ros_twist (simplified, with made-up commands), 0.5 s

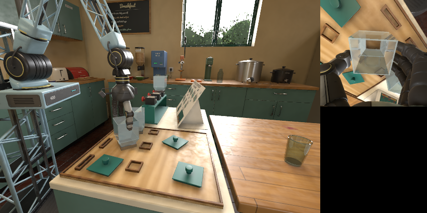R 533 -137 136, 1 0 -100, -43 90 -1, 93, tips 0 -62 176, 30 55 178, 0 54 178, -30 54 178. Base. Camera 651 -780 394, 7 96 -28, 100 -7 1

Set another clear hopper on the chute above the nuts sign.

twist: {linear: {x: -0.001, y: 0.001, z: 0.077}, angular: {x: 0.00, y: 0.00, z: 0.00}}
gripper: {position: 0.075}
thumb: {thumb_x: 0.000, thumb_y: 0.035, thumb_z: -0.008}
index: {index_x: 0.000, index_y: -0.030, index_z: -0.004}
middle: {middle_x: 0.000, middle_y: -0.028, middle_z: -0.004}
ring: {ring_x: 0.000, ring_y: -0.028, ring_z: -0.004}
cmd_vel: {linear: {x: 0.000, y: 0.000}, angular: {z: 0.000}}
